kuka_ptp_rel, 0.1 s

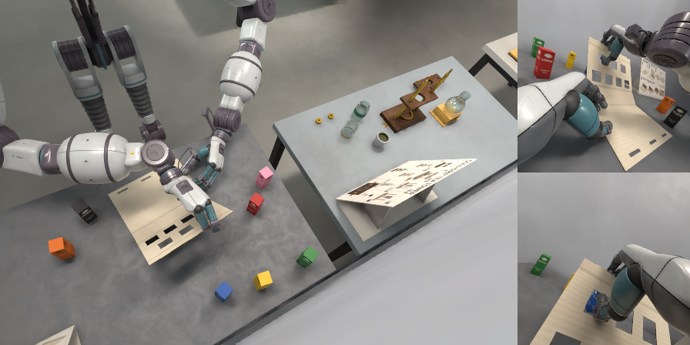R joints 44 24 -65 102 -37 -59 79, 731 60 152, 70 8 -71, 71 8 70, 21, tips 25 27 135, 26 82 134, 9 55 80. L joints 16 52 -50 105 21 8 77, 496 101 22, 9 -87 -48, -97 3 -24, 34, tips 23 -34 152, 30 -86 154, 6 -90 154. Torso joints 550. Base. Camera 978 -81 1049, -34 35 -88, 49 86 15

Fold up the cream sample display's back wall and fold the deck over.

R: PTP_REL {A1 -1.26, A2 0.52, A3 -0.48, A4 1.26, A5 -6.20, A6 -0.59, A7 2.89}
R: GRIP(18.5)
L: PTP_REL {A1 0.02, A2 0.03, A3 0.08, A4 0.11, A5 0.00, A6 -0.06, A7 -0.02}
L: GRIP(38.4)
